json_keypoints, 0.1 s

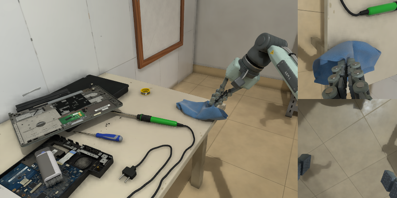R 548 90 189, 0 0 -100, 0 100 0, 116. L 427 596 79, 36 37 -86, 39 78 49, 3. Camera -154 906 465, 85 -12 -50, -17 -98 -5
{"right": {"points": [548.4, 89.8, 308.7, 548.3, 21.8, 188.7, 548.2, 157.8, 188.7]}, "left": {"points": [384.3, 552.3, 182.2, 431.8, 605.0, 84.8, 423.1, 587.4, 73.6]}}

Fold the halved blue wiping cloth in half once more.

{"right": {"points": [548.4, 89.6, 308.8, 548.4, 21.6, 188.8, 548.3, 157.6, 188.8]}, "left": {"points": [364.7, 542.3, 167.5, 419.3, 601.8, 77.9, 408.2, 584.7, 63.3]}}
